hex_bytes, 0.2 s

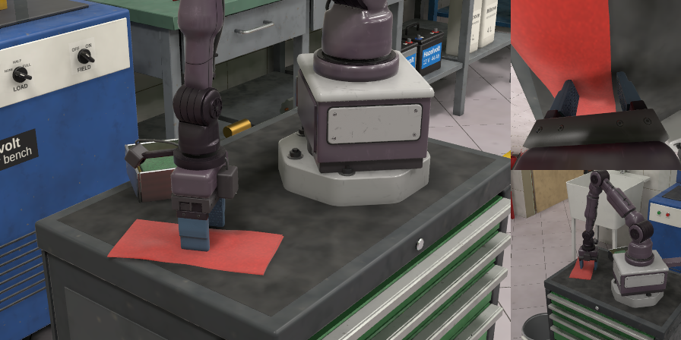R -79 547 1042, 0 100 0, 25 -1 97, 63. Camera 1426, 0 40 91, 100 1 0

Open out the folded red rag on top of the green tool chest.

7FD7D880080180480078A
